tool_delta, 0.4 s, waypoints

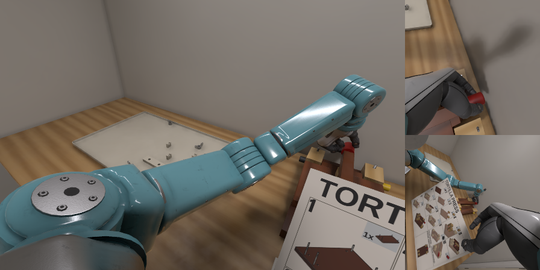R 360 25 -113, 0 100 0, 0 0 100, 17, tips 15 24 124, 15 69 125, 7 44 74. L 419 319 457, 80 59 10, 58 -71 -41, 13, tips 15 -26 124, 16 -64 126, 6 -45 63. Base. Head 60 31. Camera 409, 0 52 86, 100 0 0

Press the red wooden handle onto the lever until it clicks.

R501500500500500501501t500500500i500500500m500500500 L488500492500500500487t502483495i502516494m500500500 B500500500
